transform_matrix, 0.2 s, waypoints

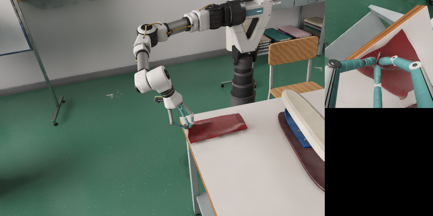R 486 -484 57, -4 35 -94, -40 85 33, 5, tips 0 -12 199, 6 3 200, -8 1 200. Base. Camera 1452 -664 787, -84 7 -53, 16 98 -13
matrix: -0.915 -0.401 -0.043 0.486 -0.390 0.853 0.347 -0.484 -0.102 0.334 -0.937 0.057; gripper: 0.005; thumb: 0.000 -0.012 0.199; index: 0.006 0.003 0.200; middle: -0.008 0.001 0.200
base: 0.000 0.000 0.000

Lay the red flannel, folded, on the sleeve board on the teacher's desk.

matrix: -0.831 -0.555 -0.044 0.499 -0.544 0.793 0.272 -0.481 -0.116 0.250 -0.961 0.073; gripper: 0.000; thumb: 0.000 -0.005 0.197; index: -0.008 -0.004 0.194; middle: 0.006 -0.003 0.195
